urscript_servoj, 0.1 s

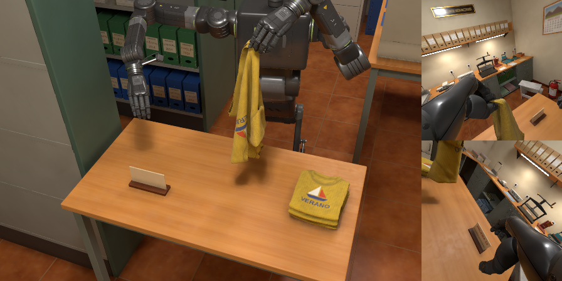R joints 61 100 -67 110 109 -37 -23, 400 -440 253, 16 7 -98, 89 42 18, 73, tips 15 3 124, 21 91 126, 4 91 126, -12 91 122, -27 93 108. L joints 94 14 -34 87 66 -91 45, 493 -12 608, 10 -52 -85, -89 34 -31, 0, tips 16 -41 124, 22 -54 127, 4 -47 125, -12 -47 122, -28 -49 109. Torso joints 360. Base. Camera 1717 157 1260, -75 -20 -64, -22 98 -5
servoj([1.0639, 1.7407, -1.1724, 1.9251, 1.8955, -0.6512, -0.3929]) # right
rq_move(61) # right
set_thumb([0.015, 0.003, 0.124]) # right
set_index([0.021, 0.091, 0.126]) # right
set_middle([0.004, 0.091, 0.126]) # right
set_ring([-0.012, 0.091, 0.122]) # right
set_little([-0.027, 0.093, 0.108]) # right
servoj([1.6451, 0.2462, -0.5862, 1.5219, 1.1471, -1.5831, 0.7919]) # left
rq_move(255) # left
set_thumb([0.016, -0.041, 0.124]) # left
set_index([0.022, -0.054, 0.127]) # left
set_middle([0.004, -0.047, 0.125]) # left
set_ring([-0.012, -0.047, 0.122]) # left
set_little([-0.028, -0.049, 0.109]) # left
set_torso([0.360])
set_base([0.000, 0.000, 0.0000])

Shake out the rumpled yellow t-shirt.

servoj([1.6465, 0.2431, -0.5594, 1.4489, 1.2439, -1.5814, 0.6111]) # left
rq_move(254) # left
set_thumb([0.021, -0.085, 0.097]) # left
set_index([0.019, -0.024, 0.112]) # left
set_middle([0.005, -0.034, 0.118]) # left
set_little([-0.028, -0.050, 0.109]) # left
